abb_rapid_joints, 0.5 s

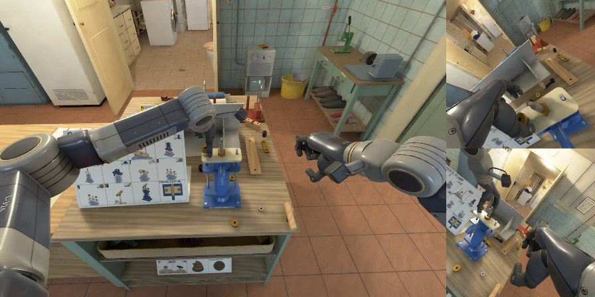R joints 75 72 -73 124 63 -63 30, 470 -200 331, 25 18 -95, 91 27 30, 20, tips 17 22 106, 17 71 108, 6 43 74, -10 40 66, -21 39 60. L joints 18 86 -83 78 52 -78 62, 613 44 271, 0 0 -100, -100 -3 0, 70, tips 18 -5 124, 24 -90 126, 6 -89 125, -10 -40 66, -21 -39 59. Torso joints 669. Base. Head 0 43. Camera 117 -1 715, 73 0 -68, 0 -100 0
T_ROB_R: MoveAbsJ [75.1,71.8,-72.9,123.9,63.2,-62.9,29.6], vmax, fine, tool0;
T_ROB_R: g_MoveTo 20.2;
T_ROB_R: Set_thumb [16.8,22.2,106.3];
T_ROB_R: Set_index [16.7,71.3,107.6];
T_ROB_R: Set_middle [6.2,43.3,74.3];
T_ROB_R: Set_ring [-10.0,40.0,66.2];
T_ROB_R: Set_little [-21.3,39.4,59.8];
T_ROB_L: MoveAbsJ [18.2,85.9,-82.7,77.6,52.0,-77.9,62.2], vmax, fine, tool0;
T_ROB_L: g_MoveTo 69.5;
T_ROB_L: Set_thumb [18.3,-4.9,124.4];
T_ROB_L: Set_index [23.6,-89.5,125.7];
T_ROB_L: Set_middle [6.0,-89.2,125.2];
T_ROB_L: Set_ring [-9.7,-40.2,66.1];
T_ROB_L: Set_little [-21.2,-38.7,59.4];
Set_torso [668.7];
Set_base [0.0,0.0,0.0];
Set_head [0.1,42.9];

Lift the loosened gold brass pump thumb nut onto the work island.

T_ROB_R: MoveAbsJ [75.1,71.8,-72.9,123.9,63.2,-62.9,29.7], vmax, fine, tool0;
T_ROB_R: Set_thumb [16.5,21.5,106.4];
T_ROB_R: Set_index [16.3,72.1,107.8];
T_ROB_R: Set_middle [6.2,43.5,73.8];
T_ROB_R: Set_ring [-10.1,40.0,66.0];
T_ROB_R: Set_little [-21.0,39.5,59.9];
T_ROB_L: MoveAbsJ [22.0,85.2,-82.4,83.3,52.2,-78.2,61.2], vmax, fine, tool0;
T_ROB_L: g_MoveTo 46.4;
T_ROB_L: Set_thumb [15.0,-16.5,124.4];
T_ROB_L: Set_index [23.6,-78.5,125.7];
T_ROB_L: Set_middle [6.0,-76.2,125.2];
T_ROB_L: Set_ring [-9.8,-40.4,66.2];
T_ROB_L: Set_little [-20.9,-38.7,59.4];
Set_base [0.1,0.1,0.0];
